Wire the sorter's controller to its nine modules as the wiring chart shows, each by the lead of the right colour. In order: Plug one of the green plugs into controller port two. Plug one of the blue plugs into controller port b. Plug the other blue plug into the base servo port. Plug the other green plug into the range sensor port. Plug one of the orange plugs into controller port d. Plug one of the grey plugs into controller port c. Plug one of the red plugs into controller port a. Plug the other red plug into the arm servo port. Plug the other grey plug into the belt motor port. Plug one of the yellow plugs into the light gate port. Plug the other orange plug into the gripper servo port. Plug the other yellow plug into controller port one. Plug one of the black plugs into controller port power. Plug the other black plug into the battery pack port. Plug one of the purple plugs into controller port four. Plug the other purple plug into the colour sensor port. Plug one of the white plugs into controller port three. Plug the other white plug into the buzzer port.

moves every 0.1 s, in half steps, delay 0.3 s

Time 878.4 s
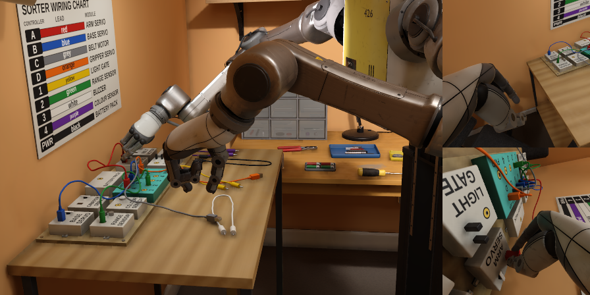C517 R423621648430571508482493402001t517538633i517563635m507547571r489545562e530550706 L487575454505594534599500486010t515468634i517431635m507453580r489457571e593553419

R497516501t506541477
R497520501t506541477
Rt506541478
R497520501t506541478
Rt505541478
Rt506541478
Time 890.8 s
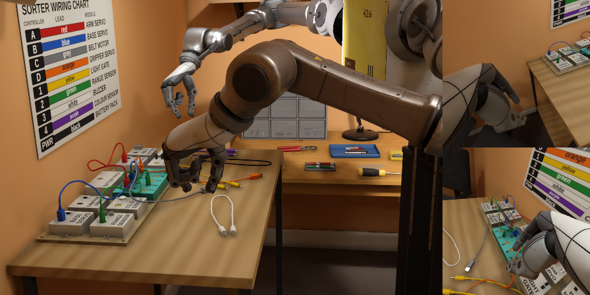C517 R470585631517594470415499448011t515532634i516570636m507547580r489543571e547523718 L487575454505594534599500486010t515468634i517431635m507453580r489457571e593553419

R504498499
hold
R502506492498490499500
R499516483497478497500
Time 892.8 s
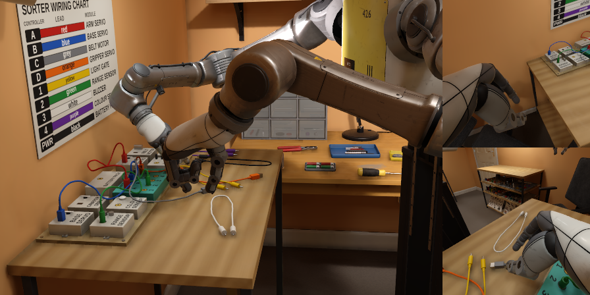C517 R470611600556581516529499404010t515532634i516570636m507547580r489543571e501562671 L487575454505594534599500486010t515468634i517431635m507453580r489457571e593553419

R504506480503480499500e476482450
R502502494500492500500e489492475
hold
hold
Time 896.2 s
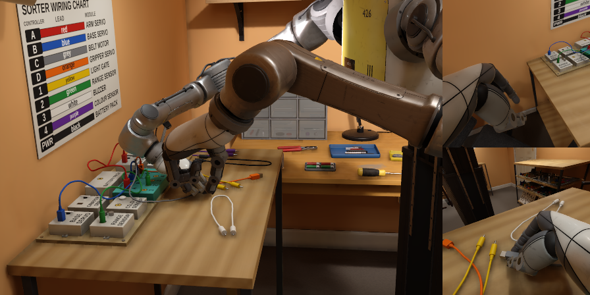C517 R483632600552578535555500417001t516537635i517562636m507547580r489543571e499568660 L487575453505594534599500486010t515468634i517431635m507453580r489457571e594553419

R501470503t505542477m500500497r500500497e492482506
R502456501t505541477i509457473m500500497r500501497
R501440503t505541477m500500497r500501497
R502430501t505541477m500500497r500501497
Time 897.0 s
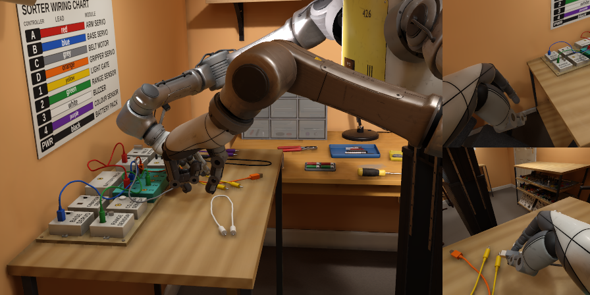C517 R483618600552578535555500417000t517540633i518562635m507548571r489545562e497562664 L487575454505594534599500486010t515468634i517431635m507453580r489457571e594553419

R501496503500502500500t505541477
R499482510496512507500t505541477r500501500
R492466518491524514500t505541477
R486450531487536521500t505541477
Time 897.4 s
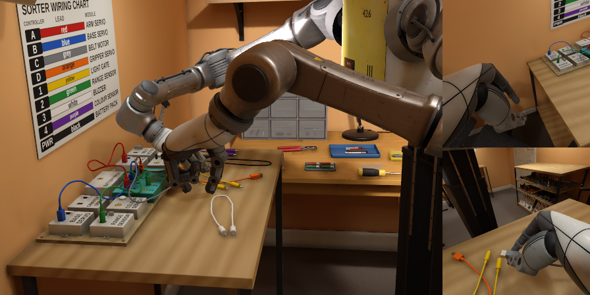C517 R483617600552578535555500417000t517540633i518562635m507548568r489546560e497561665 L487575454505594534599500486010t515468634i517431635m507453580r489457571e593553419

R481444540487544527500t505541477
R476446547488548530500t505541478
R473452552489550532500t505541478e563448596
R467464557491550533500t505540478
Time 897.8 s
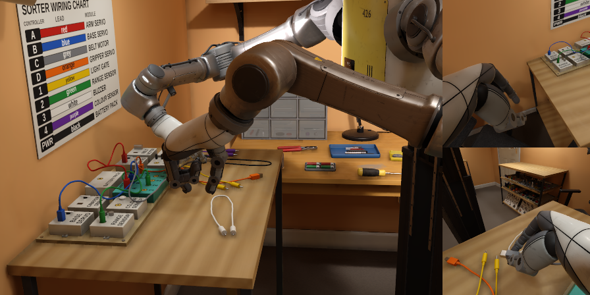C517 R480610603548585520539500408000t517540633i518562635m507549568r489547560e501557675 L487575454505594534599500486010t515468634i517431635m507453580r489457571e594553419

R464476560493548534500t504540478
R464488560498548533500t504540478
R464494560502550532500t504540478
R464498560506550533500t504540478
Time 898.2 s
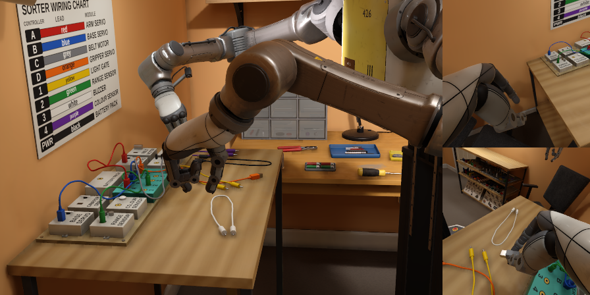C517 R474602612533594503509500400000t517541633i518563636m507549568r489547560e514547695 L487575454505594534599500486010t515468634i517431635m507453580r489457571e594553419

R462498557508550534500t504540478
R463498555510550535500t504540478
R463500555512550533500t504540478
R464500553515548532500t504540478
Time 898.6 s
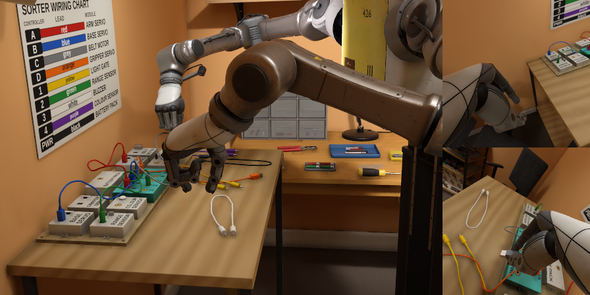C517 R464601625508600497471499404000t517541633i518563636m507549568r489547560e528538708 L487575454505594534599500486010t515468634i517431635m507453580r489457571e593553419

R462500551517548531500t504540478
R459500550522550530500t504540478
R458502552525550527500t504540478i509456472
R456502551526550523500t504540478
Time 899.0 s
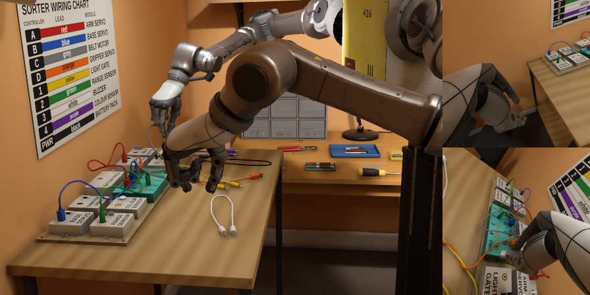C517 R455600637486599507440498420000t517541633i518563636m507549568r489547560e538535713 L487575454505594534599500486010t515468634i517431635m507453580r489457571e593553419

R456504551529552522500t504540478
R455504548531552521500t504540478
R455502548532550517500t504540478
R452504550534550513500t504540478
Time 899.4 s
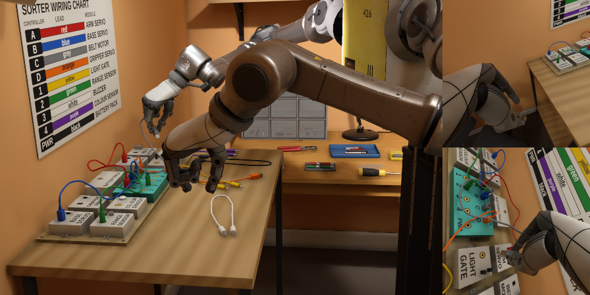C517 R446600648477593530417497445000t517541633i518563636m507549568r489547560e540547712 L487575454505594534599500486010t515468634i517431635m507453580r489457571e593553419

R452510550536552512500t506542476i509457473
R452522550535550509500t506542476
R453532548534546507500t506541476
R462550540528538503500t505541476
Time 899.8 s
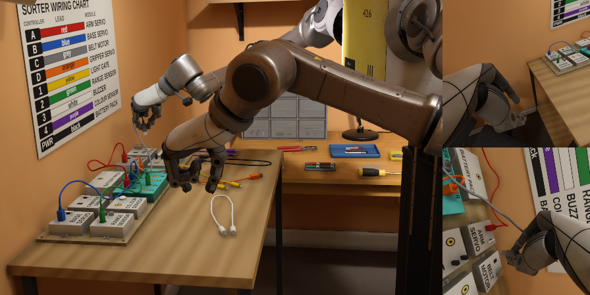C517 R436601659483581556403496476000t517541633i518563636m507549568r489547560e532560703 L487575454505594534599500486010t515468634i517431635m507453580r489457571e593553419

R472562529521528500500t505541476
R484560518515520501500t505541477
R492546510510514501500t505541477
R499526504506506500500t505541477
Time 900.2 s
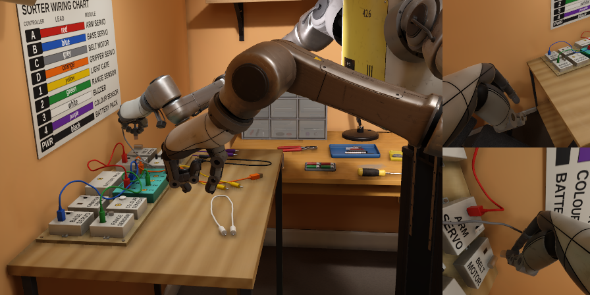C517 R428607668498569572400495503000t517541633i517563636m507549568r489547560e521569690 L487575454505594534599500486010t515468634i517431635m507453580r489457571e593553419

Rt505541477
R502500501t505541477
Rt505541477
Rt505541477
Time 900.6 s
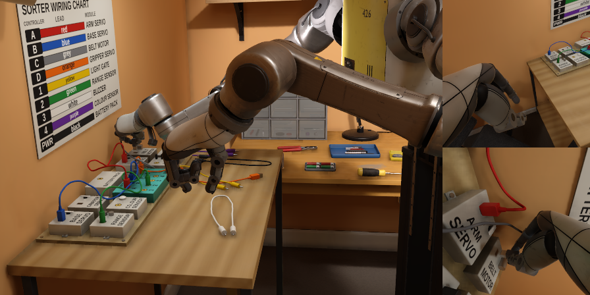C517 R426617671507563577401495513000t517541633i517563636m507549568r489547560e518574682 L487575454505594534599500486010t515468634i517431635m507453580r489457571e594553419

Rt505541477
Rt505541477
Rt505541477
Rt505541477
Rt505541477
Rt505541477
Rt505541477
Rt505541477
R502500501t505541477
R503502499499498502500t505541477
R505506497499496502500t505541477
R504506499t505541477
R502508501t505541477
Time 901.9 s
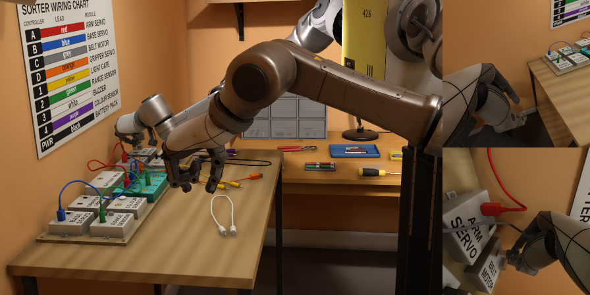C517 R426617671506563577401495513000t517541633i517563636m507549568r489547560e518574682 L487575454505594534599500486010t515468634i517431635m507453580r489457571e593553419

R501508503t505541477
R502508501t505541477
Rt505541477
Rt505541477
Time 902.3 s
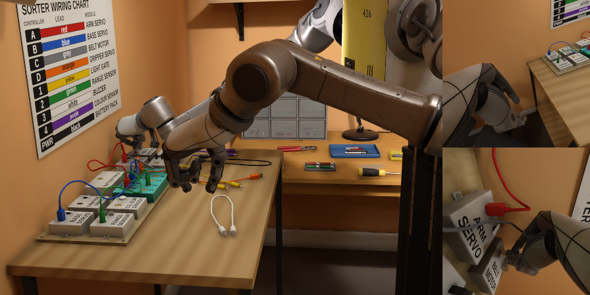C517 R426618671505563577401494511000t517541633i517563636m507549568r489547560e519575682 L487575454505594534599500486010t515468634i517431635m507453580r489457571e593553419

Rt506541477
Rt506541477
R502502501t506541477
R501506503496498501500t506541477
R501512503t506541477
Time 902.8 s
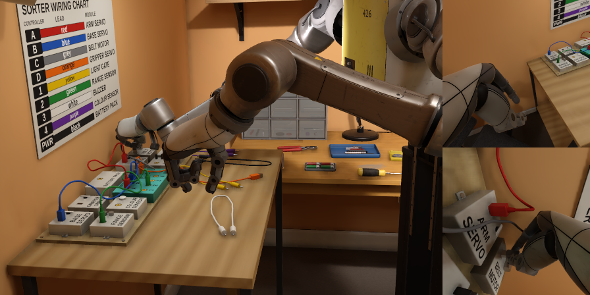C517 R426619671505563577401494511000t517541633i517563636m507549568r489547560e519575682 L487575454505594534599500486010t515468634i517431635m507453580r489457571e593553419

R503518505t506541477
R503522505t506541477
R503522505t506541477
R502522507t506541477
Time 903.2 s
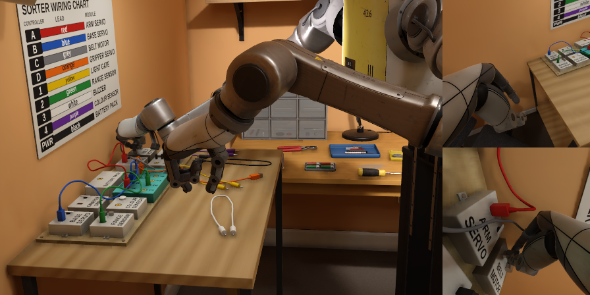C517 R426621671504565576401494510000t517541633i517563636m507549568r489547560e519575682 L487575454505594534599500486010t515468634i517431635m507453580r489457571e593553419

Rt506541477
Rt506541477
Rt506541477
Rt506541477
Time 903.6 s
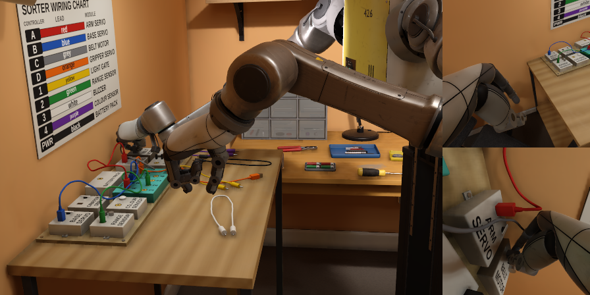C517 R426622671504564577401493510000t517541633i517563636m507549568r489547560e520576682 L487575453505594534599500486010t515468634i517431635m507453580r489457571e593553419

Rt505539478i509458475
Rt502524489i505472487m500500502r500498504
Rt499502498i501494497m500499508r500499505
Rt498491501i499506500r500497508
Rt498490501i498507500r500498507
Rt498490501i499507500m499500504r500499505
Rt498490502i499503500m499500504r500500503
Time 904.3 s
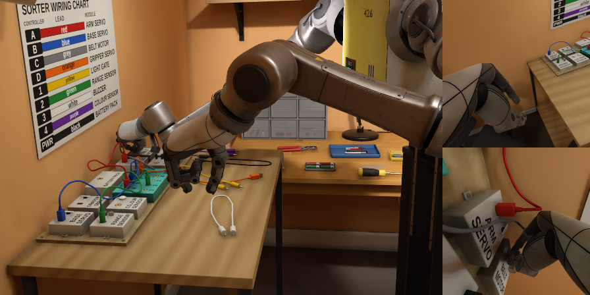C517 R426623671504565576401493510000t517539633i517564635m507548573r489545564e519576682 L487575453505594534599500486010t515468634i517431635m507453580r489457571e593553419

Rt498491502m499500505
R504500499t498492502i500499500m500500506
R504486489
R500462479e484486497
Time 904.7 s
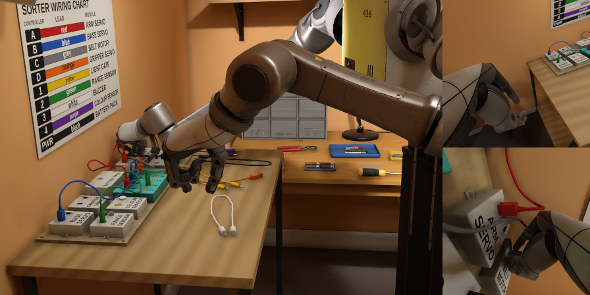C517 R426623671504565576401494510009t516533634i516571635m507547578r489544571e520576682 L487575454505594534599500486010t515468634i517431635m507453580r489457571e593553419

R500432475t500502500
R499418477t501505499
R499416483m500500499
R499426489m500500498
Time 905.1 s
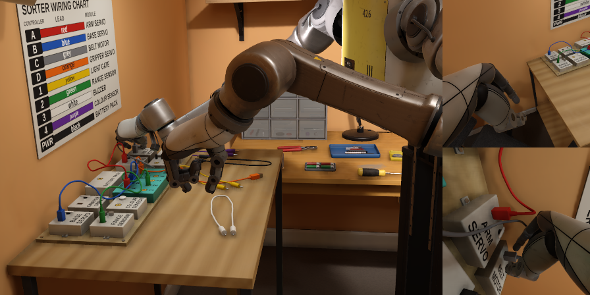C517 R426619668504565576401494510016t515526635i516570635m507547583r489544571e519576682 L487575454505594534599500486010t515468634i517431635m507453580r489457571e593553419

R500440494
R501460496m500500498
R503480499
hold
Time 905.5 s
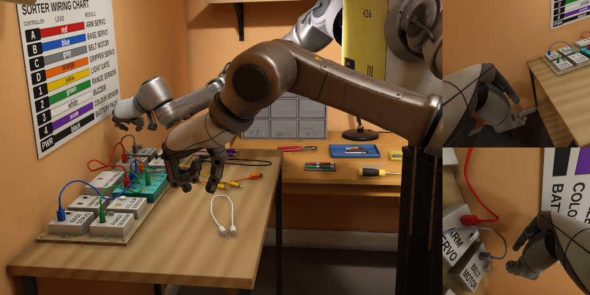C517 R426604665503565576401493510011t515531634i516569635m507547583r489544571e515571683 L487575454505594534599500486010t515468634i517431635m507453580r489457571e593553419

R502498501
hold
Ri500501500
Rt499493501i499510502
Rt496479503i499525503
Rt494466500i499535500
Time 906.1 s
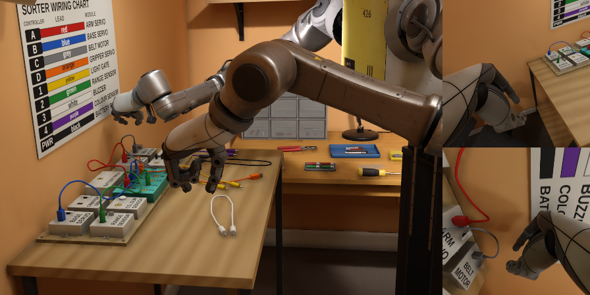C517 R426599664504565576401494510011t515531634i516569635m507547581r489544571e514569683 L487575454505594534599500486010t515468634i517431635m507453580r489457571e593553419

Rt495467497i501532496
Rt497478496i501519496
hold
Ri501509498
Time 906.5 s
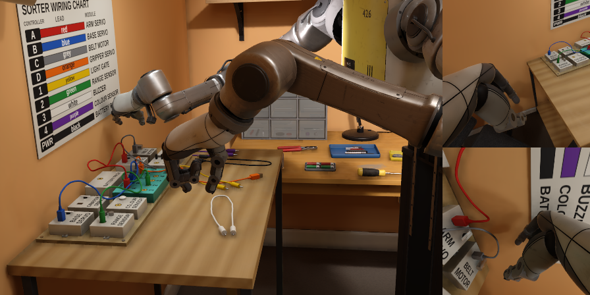C517 R426599664504565576401494510033t513518637i515587638m507547581r489544571e514569683 L487575454505594534599500486010t515468634i517431635m507453580r489457571e593553419

Ri501510497
Ri501511496
Ri501512496 L513500494496504501500
Ri501514495 L535502482489508501500
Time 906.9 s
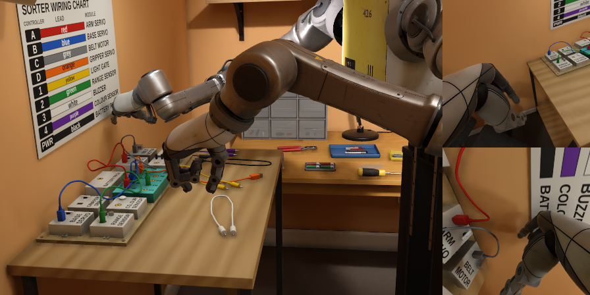C517 R426599664504565576401494510070t509490633i516606636m507547581r489544571e514569683 L487575454505594534599500486010t515468634i517431635m507453580r489457571e593553419

Ri501515494 L562504470482514503500
Ri501517494 L585504458477520505500
Ri501518493 L598506452473524506500
Ri501519493 L603508449472526508500
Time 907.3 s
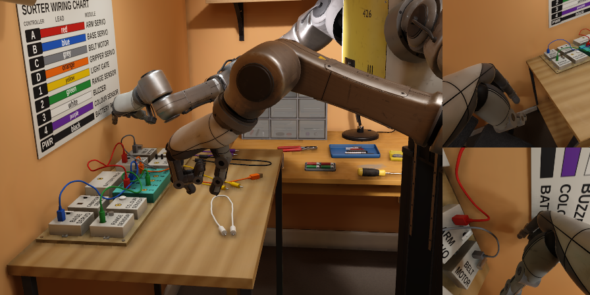C517 R426599664504565576401494511070t509490633i516605636m507547581r489544571e514569683 L490576452505595531599500483010t515468634i517431635m507453580r489457571e596551418

Ri501519492 L603508449472526510500e602482510
Ri501520492 L603508449472524510500e601500520
Ri501521491 L600510451472524508500e594512527
L595508453474524508500
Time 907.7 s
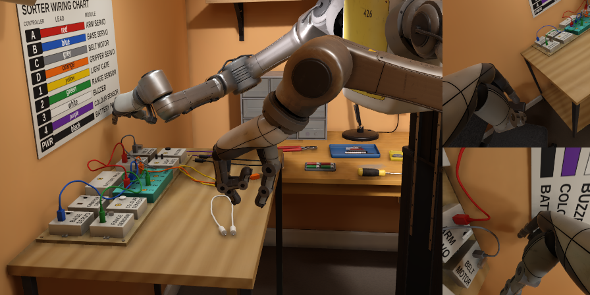C517 R427599664504565576401494511071t509490633i516607636m507547581r489544571e514569683 L508577441503599513595501468010t515468634i517431635m507453580r489457571e616544417

Ri501522490 L583508460479520508500
L570506466483516507500
Ri501523490 L547504478488510505500
Ri501524489 L522502490494506500500
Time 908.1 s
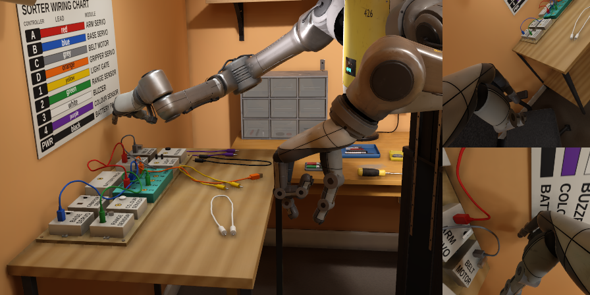C517 R427599664505565576401494511072t509490633i516608636m507547581r489544571e514569683 L528579430495600494588501452010t515468634i517431635m507453580r489457571e637547423

hold
Ri501525488
hold
Ri502526487
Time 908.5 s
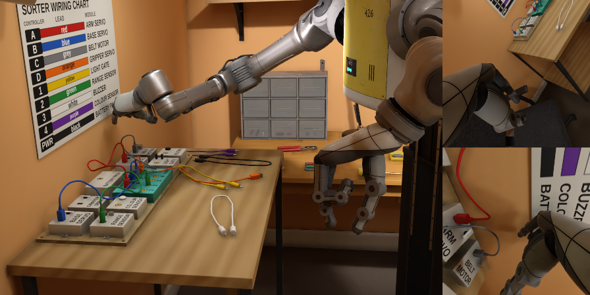C517 R427599664505565576401494511072t509490633i517608635m507547581r489544571e514569682 L539580425490598486584501445010t515468634i517431635m507453580r489457571e646551428

Ri502527487
B500499499
Ri502528486 B498492491
B495479476
Ri499527485 B492464459
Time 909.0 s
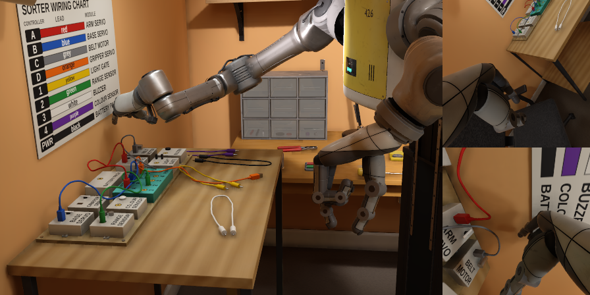C517 R427599664505565576401494511072t509490633i516609635m507547581r489544571e514569682 L538580425491598486583500445010t515468634i517431635m507453580r489457571e646550427

Ri499523487 B489452445
Ri498517489 B486444436
Ri496510493 B484439431
Ri497490505 B484439432
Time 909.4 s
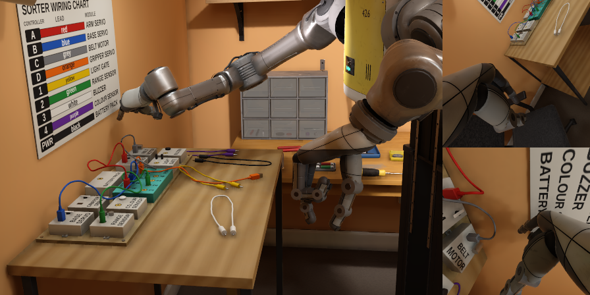C517 R433598681508564576401494516077t509490633i520619632m507547581r489544571e522569696 L530581436490599487580501440010t515468634i517431635m507453580r489457571e637550433

Ri498483508 B485443436
R504494495500500500500i500484507 B487452444
Ri500492503 B491463456
B495477472
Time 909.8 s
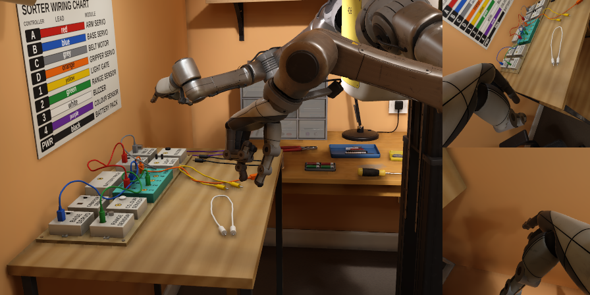C517 R458600740523565573406494535082t509490633i516629627m507547581r489544571e548569735 L507580480488599488567499426010t515468634i517431635m507453580r489457571e613550455

B498491489
hold
hold
hold
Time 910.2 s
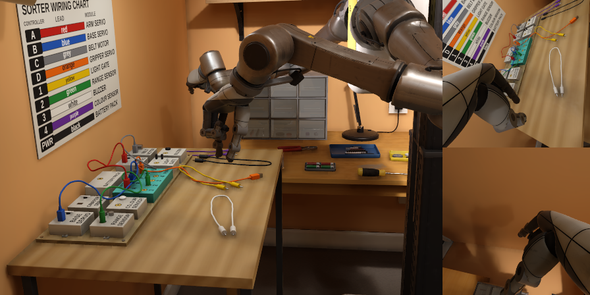C517 R482600775532565569412494546072t509490633i516609635m507547581r489544571e570569758 L498579511486598489557499418010t515468634i517431635m507453580r489457571e598550472

hold
R504502508
hold
hold
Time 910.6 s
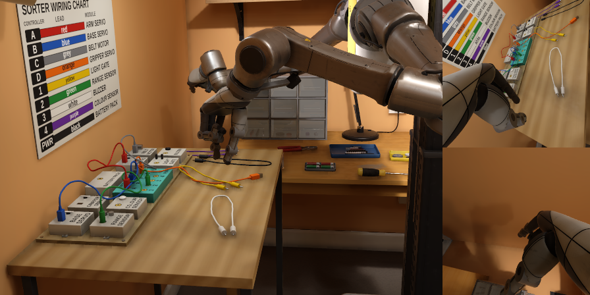C517 R482599773532565569412494547072t509490633i516609635m507547581r489544571e571569758 L497581510486599490557500418010t515468634i517431635m507453580r489457571e598550473

R505498470492492504500t500503501i500501500
R511502440485484506500t501507501i500498500
R516504413479478508500t501510501i500494500
R516506398474474510500t502511500i500491500
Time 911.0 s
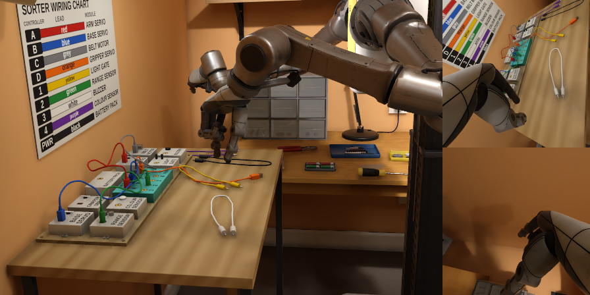C517 R482599775532565569412494547072t509490633i516609635m507547581r489544571e571569758 L497580511486599490557500418010t515468634i517431635m507453580r489457571e598550473

R515506389470472509500t502510500i500490500e523522495
R516506387468472507500t502509498i500490498e519520494
R516508387469472505500t502509494i500490494e514522490
R514508385467470504500t502510491i500490491e513526487
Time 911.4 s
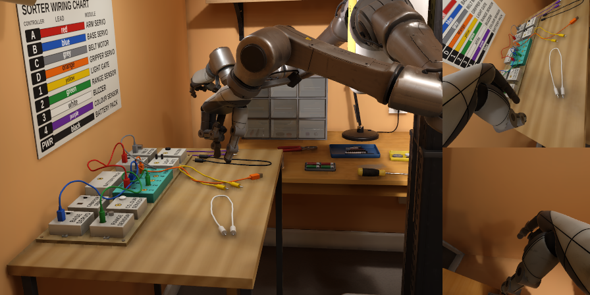C517 R484601758518575563406494534058t510500634i516602636m507547581r489544571e576573758 L497580510486599490557500418010t515468634i517431635m507453580r489457571e598550473

R514508387467470504500t502510490i500491490e509526484
R513508389466472501500t502510494i500491494
R513510389466472500500t502509497i501490497
R513508389467470498500t501507499i501490500
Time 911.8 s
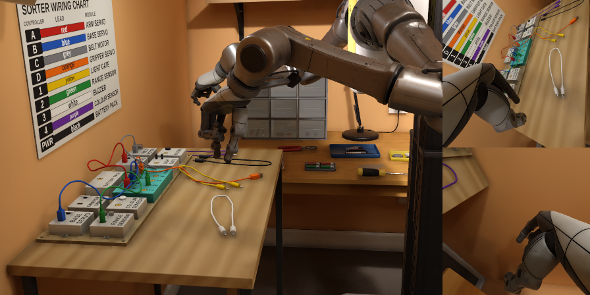C517 R485602737505586550402495517041t512511630i516589631m507547581r489544571e579577756 L497580510486599490557500418010t515468634i517431635m507453580r489457571e598550473

R513508389466470495500i501495500
R511510388466470493500t501503500i501495500
R511510388466472493500t501503500i501496500
R509510387466472493500t500503500e480518472
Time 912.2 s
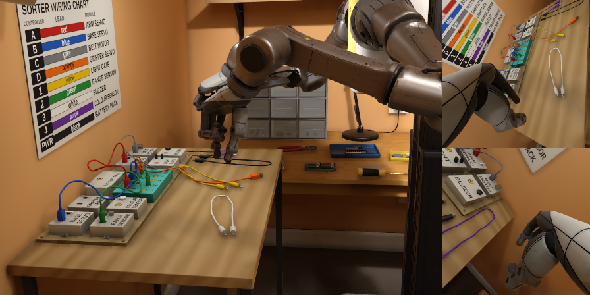C517 R488605710495596527400496495021t515524622i517575624m507547581r489544571e580583752 L497580510486599490557500418010t515468634i517431635m507453580r489457571e598550473

R509508387467470491500t501505500i500498500e476516471
R509510389470470490500t500505499i500494498m500500499r500500499
R509510389468472488500t500501500i499500500r500499500
R507510387469472486500t500501500i500501500r500499500
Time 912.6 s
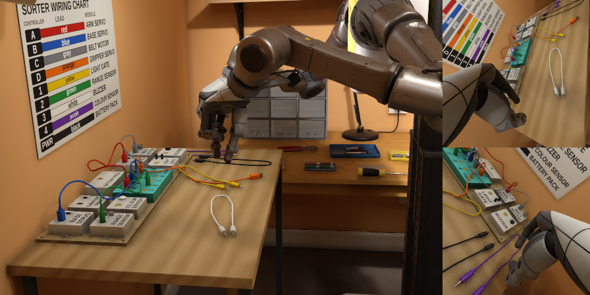C517 R489607689496600507402498478015t516528622i518571624m507547581r489544571e577588746 L497580510486599490557500418010t515468634i517431635m507453580r489457571e598550473

R506510386470470484500m500500501r500500501
R506512386471470484500r500501500
R507514387472472482500
R507516389473474481500
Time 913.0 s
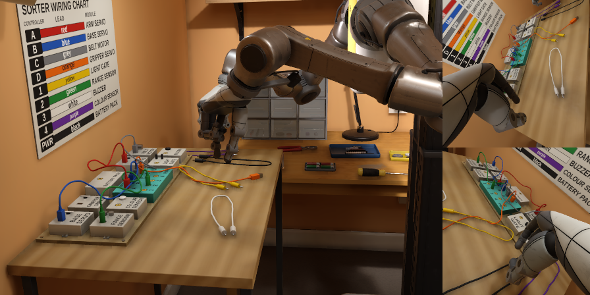C517 R491609662506599484410499457010t517531622i518569624m507547580r489543571e570591739 L497580510486599490557500418010t515468634i517431635m507453580r489457571e598550473

R505520394476474482500
R504522404478476482500
R505522422482480486500
R504520442487486489500
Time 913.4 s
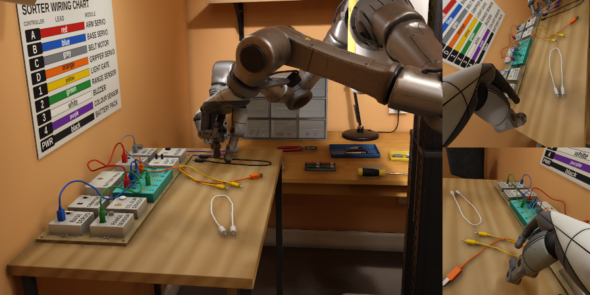C517 R493612641521593471419500442010t517532622i518570624m507547581r489544571e561594728 L497580510486599490557500418010t515468634i517431635m507453580r489457571e598550473

R502512469492492493500
hold
hold
R504498501
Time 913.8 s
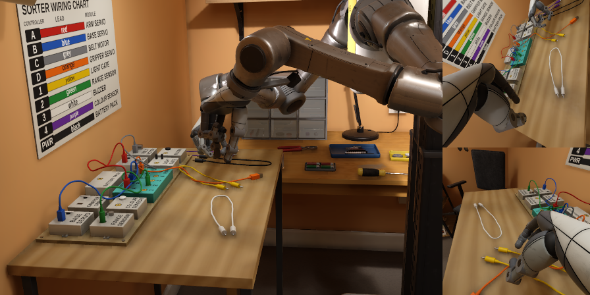C517 R494617621538585463430500429010t517532622i518570624m507547581r489544571e554594718 L497580510486599490557500418010t515468634i517431635m507453580r489457571e598550473

hold
hold
R501498503
hold
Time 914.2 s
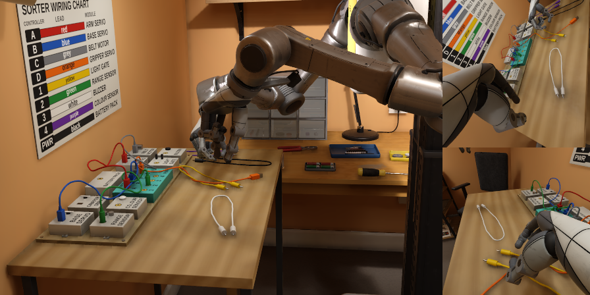C517 R494617620540584462431500428010t517532622i518570624m507547581r489544571e554595716 L497580510486599490557500418010t515468634i517431635m507453580r489457571e598550473

hold
R503500503
hold
hold
R525498481492500510500
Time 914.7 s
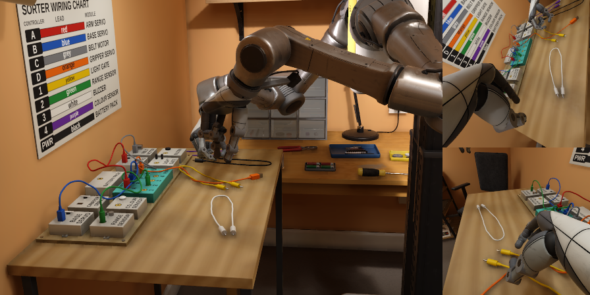C517 R494617620540584462431500428010t517532622i518570624m507547581r489544571e554595717 L497580510486599490557500418010t515468634i517431635m507453580r489457571e598550473

R549504459484498518500
R562526451481498519500
R557546455482498517500
R535562471488500511500
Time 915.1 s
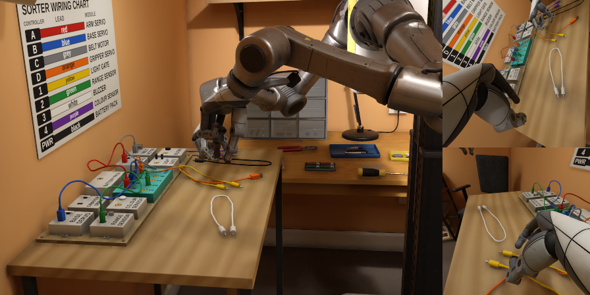C517 R497618617536584459431495428010t517532622i518570624m507547581r489544571e556596717 L497580510486599490557500418010t515468634i517431635m507453580r489457571e598550473

R512564489
R501554503
R501536504
R503518505
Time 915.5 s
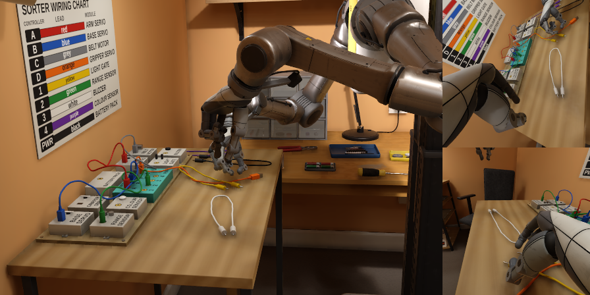C517 R505628609528583451433481428010t517532622i518570624m507547581r489544571e569605713 L497580510486599490557500418010t515468634i517431635m507453580r489457571e598550473

hold
R504502506503500499500
R506502506506500494500t500498501
R506502506512500489500
